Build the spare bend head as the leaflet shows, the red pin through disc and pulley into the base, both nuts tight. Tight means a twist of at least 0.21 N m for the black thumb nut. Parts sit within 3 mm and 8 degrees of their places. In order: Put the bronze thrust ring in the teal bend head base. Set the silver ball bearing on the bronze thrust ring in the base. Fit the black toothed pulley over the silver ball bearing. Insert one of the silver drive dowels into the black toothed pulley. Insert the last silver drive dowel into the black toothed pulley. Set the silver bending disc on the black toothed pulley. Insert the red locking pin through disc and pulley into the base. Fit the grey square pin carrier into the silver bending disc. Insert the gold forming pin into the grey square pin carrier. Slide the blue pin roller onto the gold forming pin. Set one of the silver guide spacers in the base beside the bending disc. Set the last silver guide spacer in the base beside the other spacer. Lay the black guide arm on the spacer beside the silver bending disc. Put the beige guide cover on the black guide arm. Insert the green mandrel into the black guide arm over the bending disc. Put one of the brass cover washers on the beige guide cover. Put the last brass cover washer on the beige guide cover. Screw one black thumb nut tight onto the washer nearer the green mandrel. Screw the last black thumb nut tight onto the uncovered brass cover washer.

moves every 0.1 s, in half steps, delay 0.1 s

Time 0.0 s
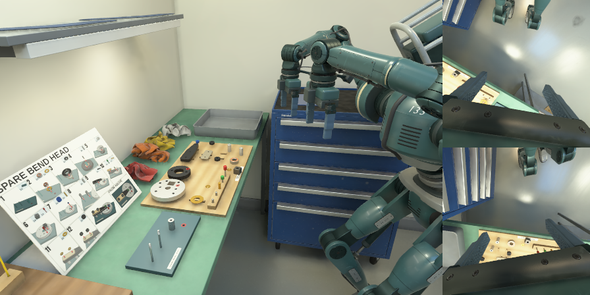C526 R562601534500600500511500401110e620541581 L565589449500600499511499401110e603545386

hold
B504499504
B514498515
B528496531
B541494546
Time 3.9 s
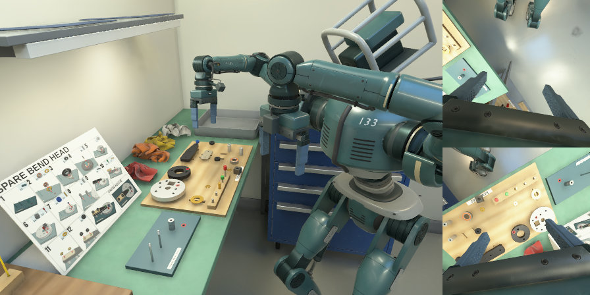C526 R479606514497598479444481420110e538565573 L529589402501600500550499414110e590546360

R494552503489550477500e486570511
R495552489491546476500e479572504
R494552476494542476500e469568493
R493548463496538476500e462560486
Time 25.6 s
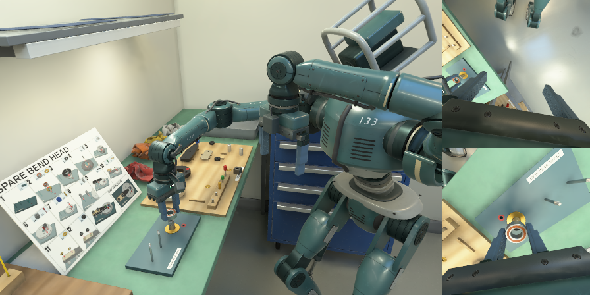C526 R451651441500600500434500425039e495591502 L529589402501600500550499414110e590545360

R500512500
R500512500
R500510500
R500508500
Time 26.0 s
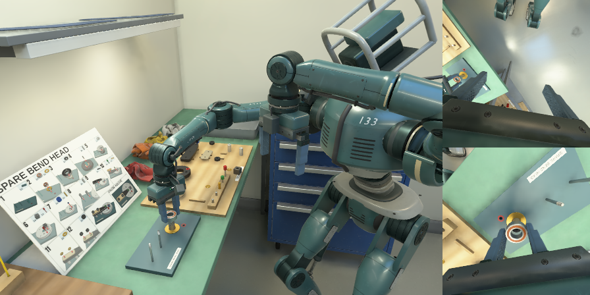C526 R451653441500600500433500425039e495592502 L529589402501600500550499414110e590545360

R500508500
R500506500
R500506500
R500506500
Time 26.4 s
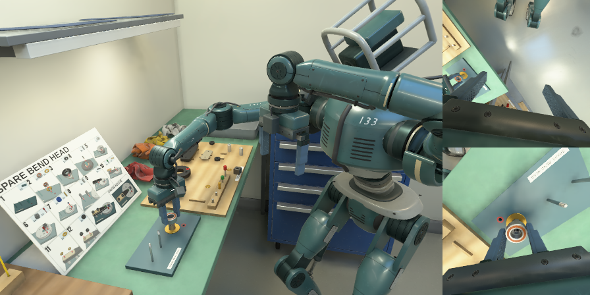C526 R451655441500600500434500425039e495593502 L529589402501600500550499414110e590545360

R500508500
R500510500
R500512500
R500512500
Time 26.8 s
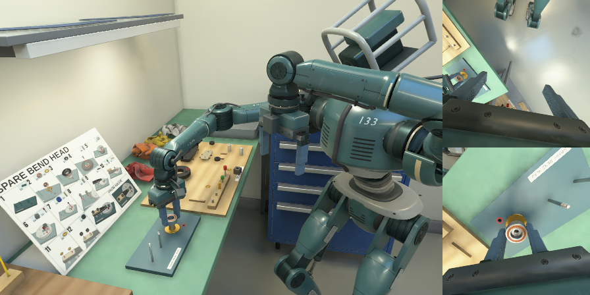C526 R451656441500600500433500425039e495594502 L529589402501600500550499414110e590545360

R501510499
R501510499
R500510500
R500510500
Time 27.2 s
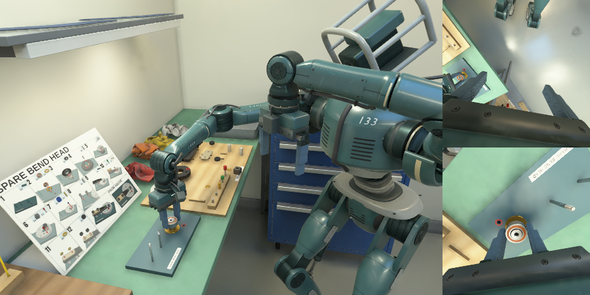C526 R451659441500600500434500425039e495595501 L529589402501600500550499414110e590545360

R500510500
R500510500
R500510500
R500510500
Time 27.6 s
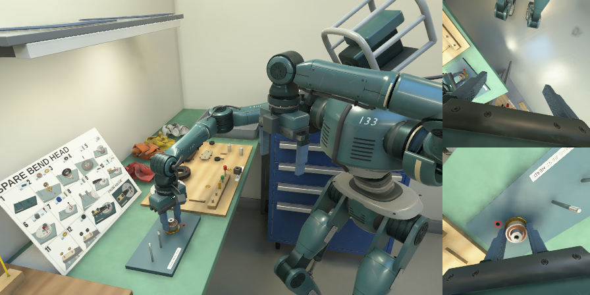C526 R451661441500600500434500425039e495596501 L529589402501600500550499414110e590545360

R500508500
R500506500
hold
hold
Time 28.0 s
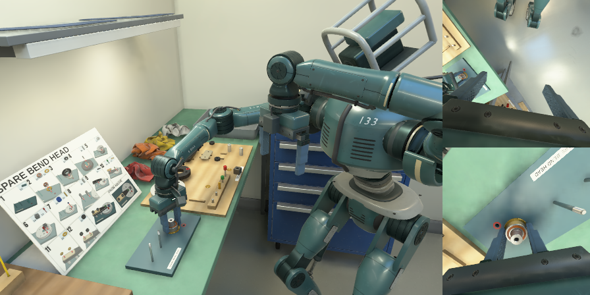C526 R451663441500600500433500425039e495597501 L529589402501600500550499414110e590545360

R500500500
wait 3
R500500500500500500510
R500500500500500500509
hold
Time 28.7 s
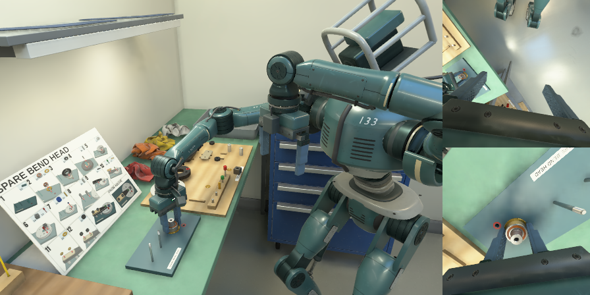C526 R451663441500600500434500425044e495597501 L529589402501600500550499414110e590545360

hold
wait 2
R500472500
R500440500
R500412506
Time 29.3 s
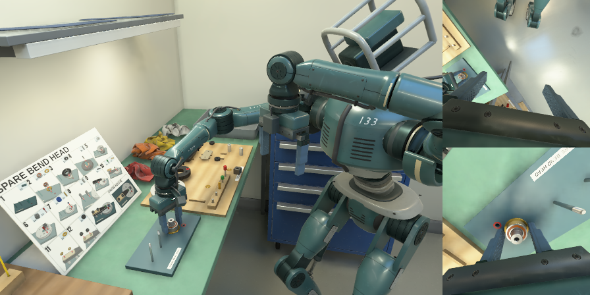C526 R451661441500600500434500425048e495596501 L529589402501600500550499414110e590545360

R500408517500500500540
R497428547500502500540
R496458578500504500540
R496486600501506499540
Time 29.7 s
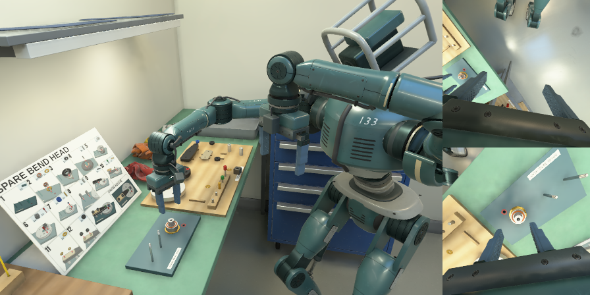C526 R451644445500600500433499426057e495588507 L529589402501600500550499414110e590545360

R496504606501508499540
R496512606501508499535
R496514606500506500500
R496512606500506500500
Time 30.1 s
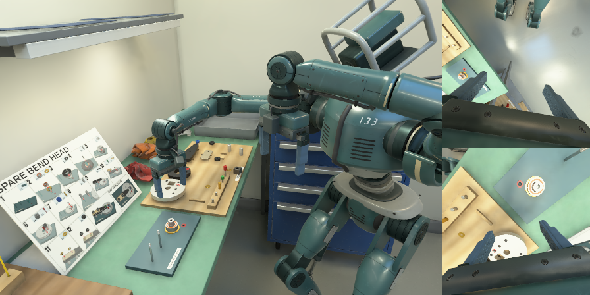C526 R451643467500600500429500429093e497588526 L529589402501600500550499414110e590545360

R496512606500506500500
R494512605500506500500
R494512605501506499500
R496512606501508499500
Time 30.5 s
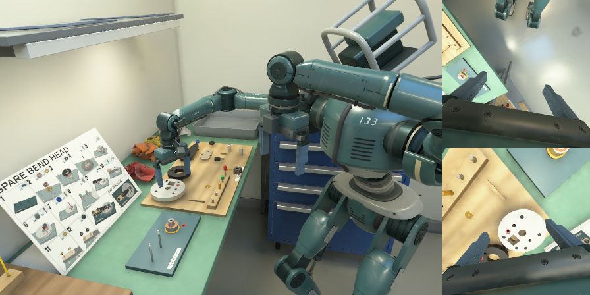C526 R450645489499600500427499432110e503590543 L529589402501600500550499414110e590545360

R496512606500508500500
R496512606500506500500
R494514602500506500500
R496526575
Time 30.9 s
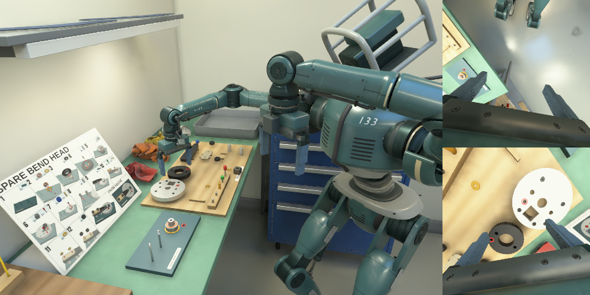C526 R449648511500600500423500436110e510591555 L529589402501600500550499414110e590545360

R499536548500504500500
R499526523
hold
R500500500
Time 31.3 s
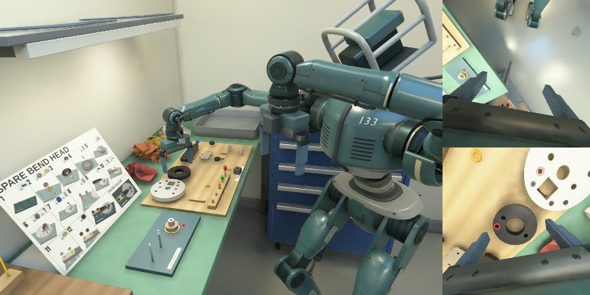C526 R449654523500600499421500438110e514592560 L529589402501600500550499414110e590545360

hold
hold
R501512501501500499500
R504522502
R503528500
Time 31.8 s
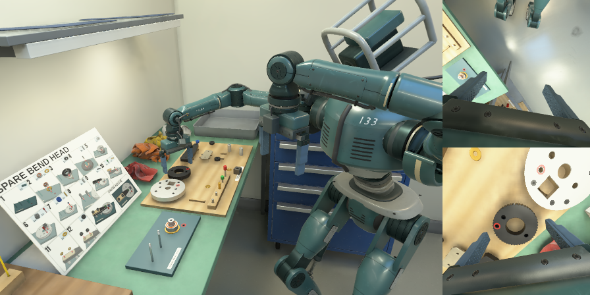C526 R449654523500600500421500438110e514592560 L529589402501600500550499414110e590545360

R500524500
R500522500
R500522500e499498499
hold
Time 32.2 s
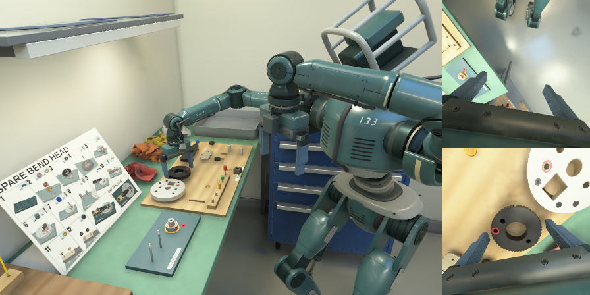C526 R450659523500600500421500438110e514593559 L529589402501600500550499414110e590545360

R500504500
hold
R500500500500500500460
R499500501500500500460
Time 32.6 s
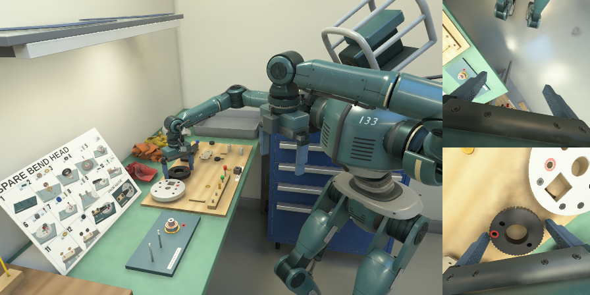C526 R450661523500600500422500438110e514593559 L529589402501600500550499414110e590545360

R500500500500500500460
R500500500500500500460
R500500500500500500490
R500500500500500500490
R500500500500500500490
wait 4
R500468500
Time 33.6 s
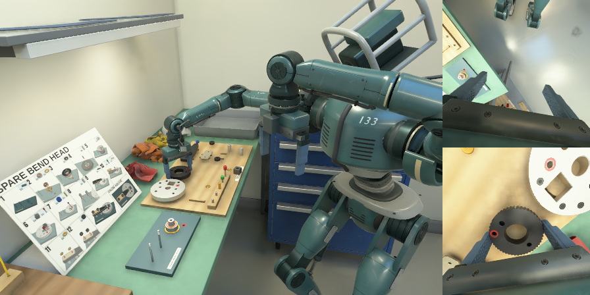C526 R450661523500600500422500438095e514593559 L529589402501600500550499414110e590545360

R499436496
R499414473
R503420448
R504446417
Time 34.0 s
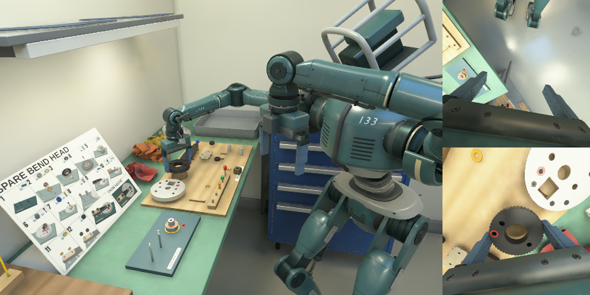C526 R450651521500600500421500438095e514591559 L529589402501600500550499414110e590545360

R503476398
R505492388e461492441 Le500502500
R505496388e461494438
R505496388e465496434
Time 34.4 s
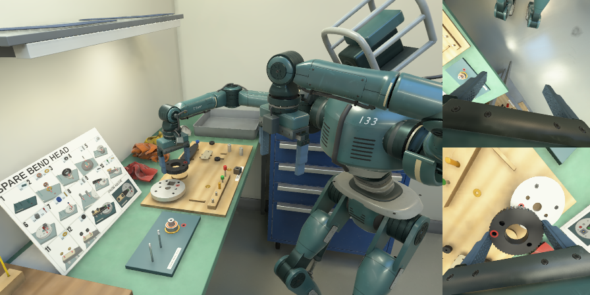C526 R450644502501600500421501438095e507589550 L529589402501600500550499414110e590545360

R505498388500498500500e465494425
R505496388
R505494388
R505496388
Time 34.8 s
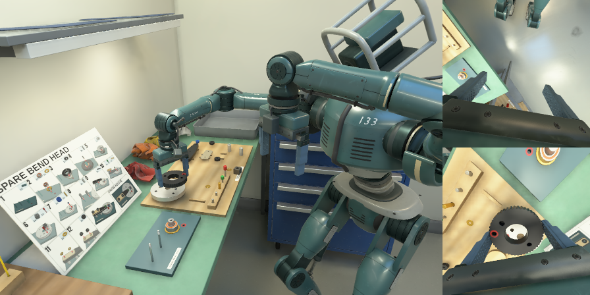C526 R450643478501600501422501437095e499588534 L529589402501600500550499414110e590545360

R505496388
R505498388
R504502394
R504524414
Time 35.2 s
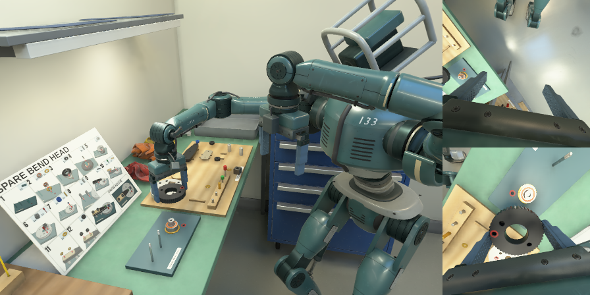C526 R451643455501600501422501437095e495588515 L529589402501600500550499414110e590545360

R503546439
R501560469499500501500
R499558490
R499536501
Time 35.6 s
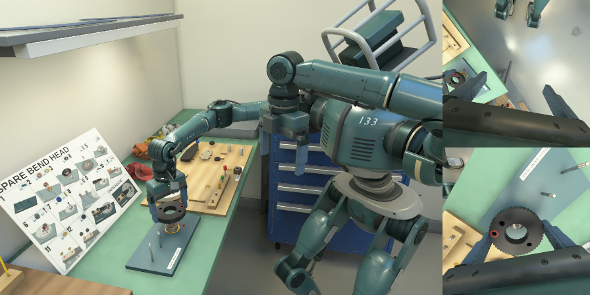C526 R451651441500600500422501437095e495592502 L529589402501600500550499414110e590545360

hold
hold
hold
R500498500
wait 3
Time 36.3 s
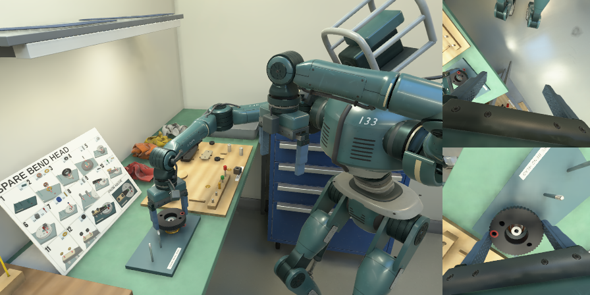C526 R451656441500600500422500437095e495594502 L529589402501600500550499414110e590545360

R500504500
R500508500
R500510500
R500510500
R500508500
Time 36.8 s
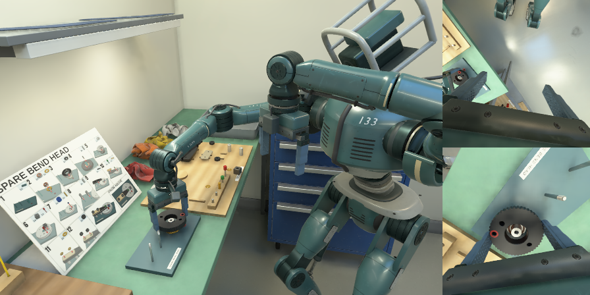C526 R451657441500600500422500437095e495595501 L529589402501600500550499414110e590545360

R500508500
R500506500
R500506500
R500504500
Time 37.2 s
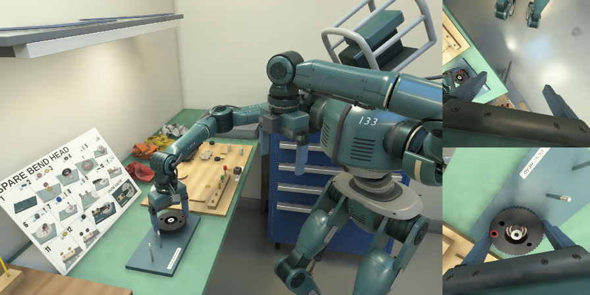C526 R451660441500600500422500437095e495596501 L529589402501600500550499414110e590545360

R500506500
R500508500
R500510500
R500510500
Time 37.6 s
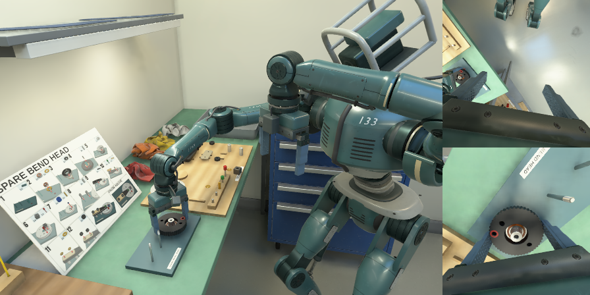C526 R451661441500600500422500437095e495597501 L529589402501600500550499414110e590545360

R500508500
R500506500
R500504500
hold
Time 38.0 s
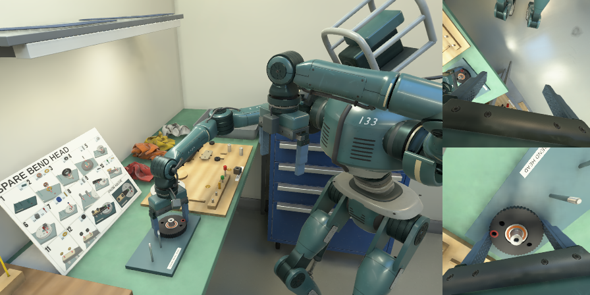C526 R451663441500600500422500437095e495598501 L529589402501600500550499414110e590545360

hold
R500498500
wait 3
R500500500500500500511
hold
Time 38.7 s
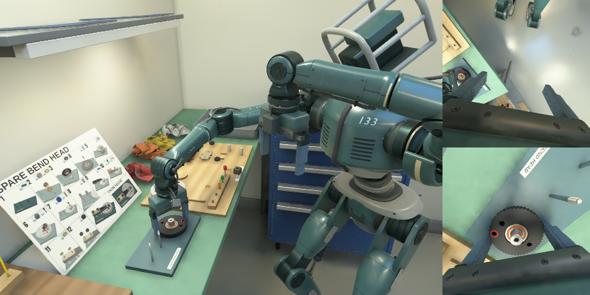C526 R451663441500600500422500437095e495598501 L529589402501600500550499414110e590545360

hold
hold
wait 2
R500474500
R500444500
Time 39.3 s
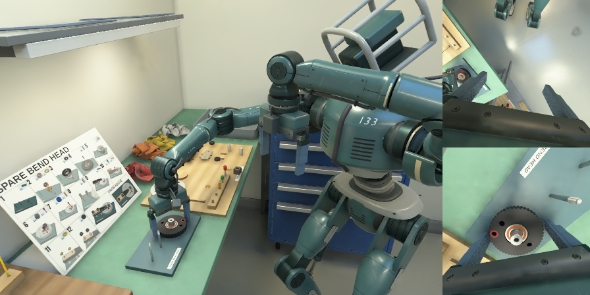C526 R451663441500600500422500437106e495598501 L529589402501600500550499414110e590545360

R501416501
R511410509500498500460
R532426528500494500460
R555452550500492500460
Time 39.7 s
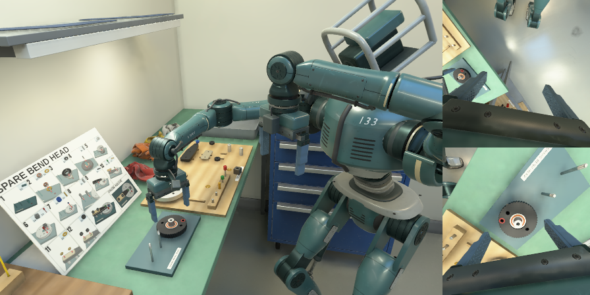C526 R453646442500600500423500437101e495591503 L529589402501600500550499414110e590545360

R570482563500490500460
R576502569501488499460
R579512569501488499460
R580514570501488499460
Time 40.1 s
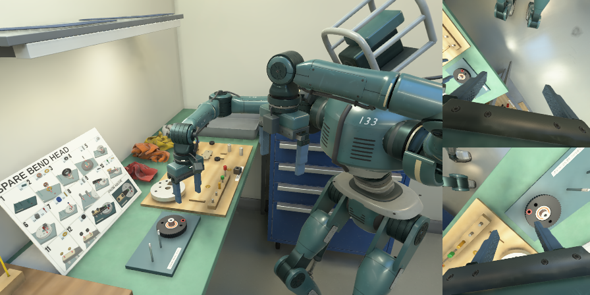C526 R467643455499600500428499431065e496588522 L529589402501600500550499414110e590545360

R576518566500488497464
R569528559500488497500
R547542538
R525548521
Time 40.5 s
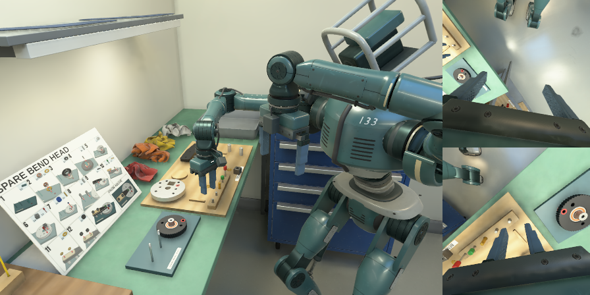C526 R482647467499600500434499425029e501590538 L529589402501600500550499414110e590545360

R510534507
hold
R500502500
hold
hold
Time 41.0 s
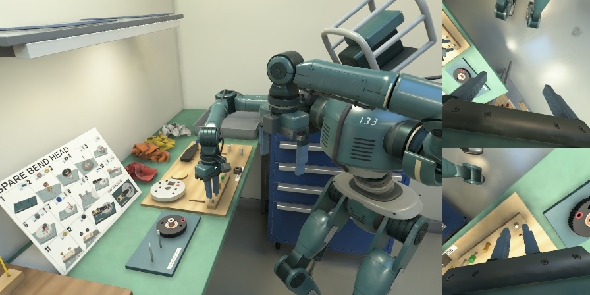C526 R484653469500600500434500425024e502593541 L529589402501600500550499414110e590545360

hold
R500514500e499494499
R500528500e499502496
R499534499
R500530500
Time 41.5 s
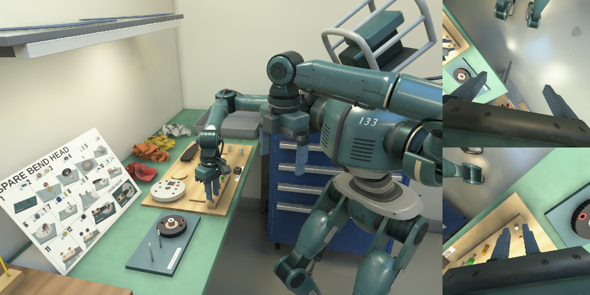C526 R484656469500600500434500425024e502592541 L529589402501600500550499414110e590545360

R500518500
hold
R500500500
R500500500500498500476
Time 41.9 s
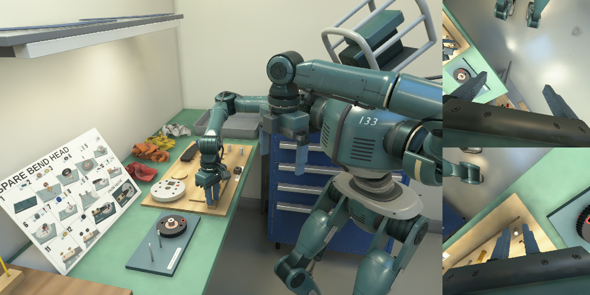C526 R484660469500600500434500425024e502594540 L529589402501600500550499414110e590545360

hold
hold
hold
hold
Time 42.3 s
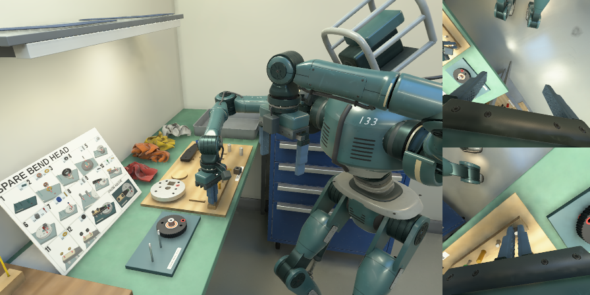C526 R484660469500600500434500424007e502594540 L529589402501600500550499414110e590545360

hold
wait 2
R500468500
R494436497
R474420484
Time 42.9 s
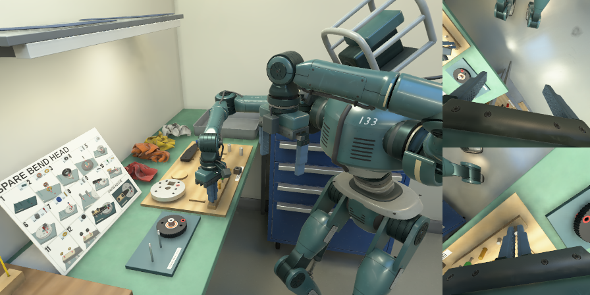C526 R484655468500600500434500424007e502593541 L529589402501600500550499414110e590545360

R451428469
R429450454
R414474444
R405486441
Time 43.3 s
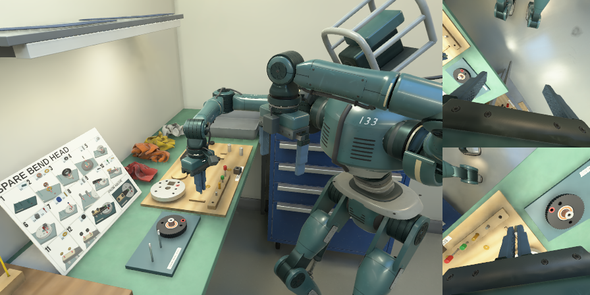C526 R472643462501600500434500424007e499589534 L529589402501600500550499414110e590545360

R404488439
R404490439
R408496441
R425518453
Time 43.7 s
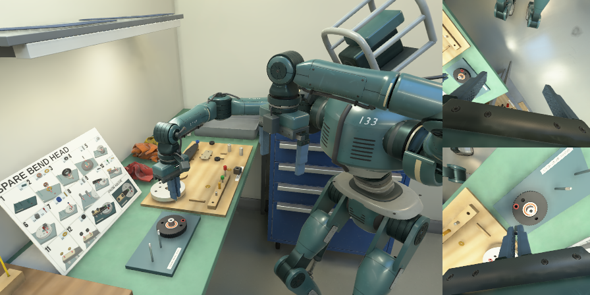C526 R453640449501600500434501425007e495588514 L529589402501600499550499414110e590545360

R446542466
R469560482
R487562493
R497540500
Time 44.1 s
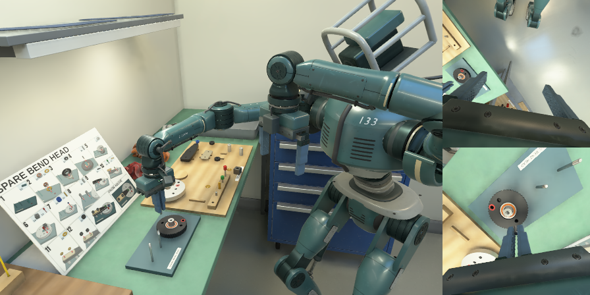C526 R444649443501600500434501424007e495591497 L529589402501600500550499414110e590545360

R499516501
hold
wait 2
R501502501
R501506501
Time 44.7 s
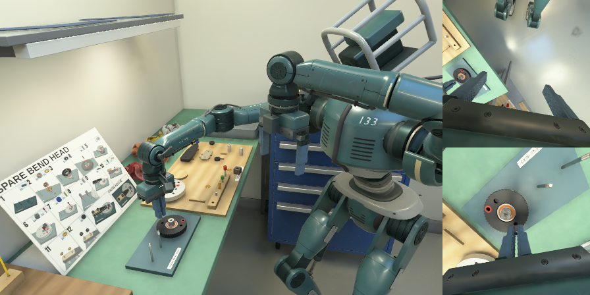C526 R443652443500600500434500424007e495594497 L529589402501600500550499414110e590545360

R501510501
R500512500
R501512499
R501510499
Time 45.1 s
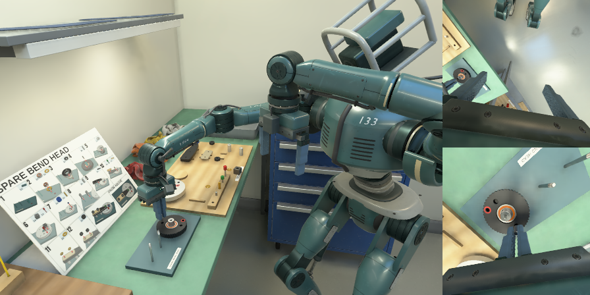C526 R443654444500600500434500424007e495595497 L529589402501600500550499414110e590545360

R501508501
R500506500
R500506500
R500506500
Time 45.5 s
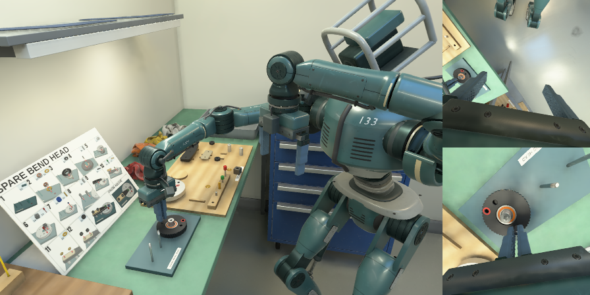C526 R444656444500600500434500424007e495595497 L529589402501600500550499414110e590545360

R500508500
R500512500
R500512500
R500508500
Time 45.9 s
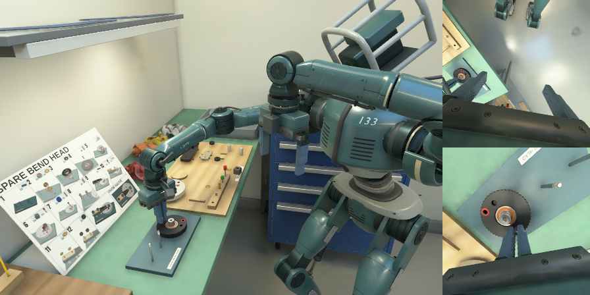C526 R444658444500600500434500424007e496596497 L529589402501600500550499414110e590545360

R500508500
R500506500
R500504500
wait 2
R500504500500500500510
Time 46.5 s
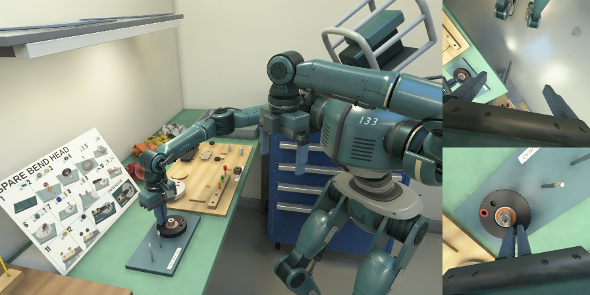C526 R444659444500600500434500424007e496597497 L529589402501600500550499414110e590545360

hold
R500502500
hold
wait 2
R501470501
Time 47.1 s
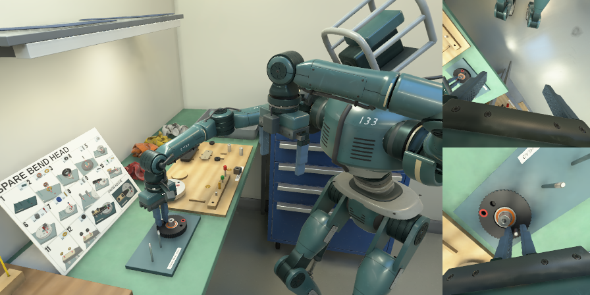C526 R444659443500600500434500424016e496597497 L529589402501600500550499414110e590545360

R504438504500502500508
R519420518
R540428534e494458572 Le500500500
R561458553
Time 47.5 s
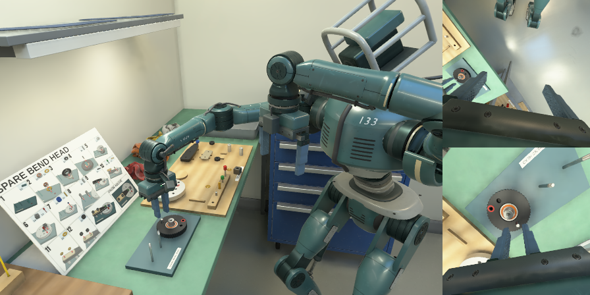C526 R445649445500600500434500425024e495592501 L529589402501600500550499414110e590545360

R577490564
R586510573501498499500
R586512573
R584512572
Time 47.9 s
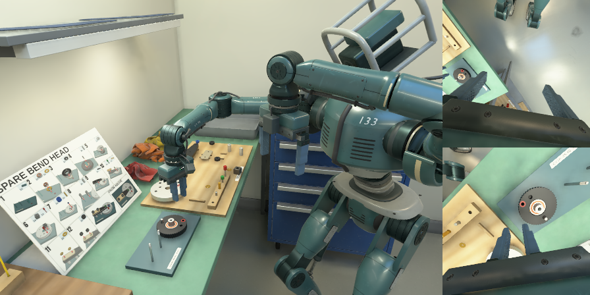C526 R460645457499600500434499425024e496589523 L529589402501600500550499414110e590545360

R584512572
R586512573
R582514569
R562526551
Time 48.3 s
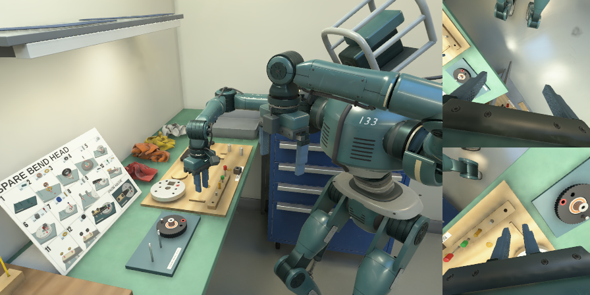C526 R477647472499600500434500424024e502590542 L529589402501600500550499414110e590545360

R542538532500500497500
R521530516
hold
hold
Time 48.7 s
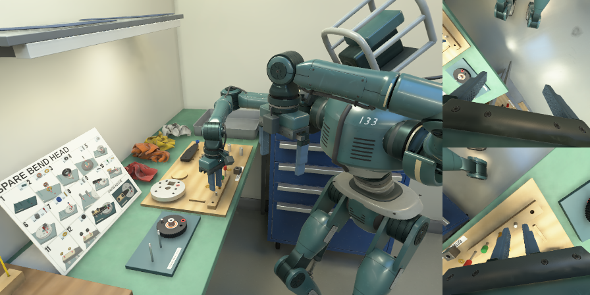C526 R487653479500600500434500425024e508592551 L529589402501600500550499414110e590545360

hold
hold
R500516500
R500530500
R500534500
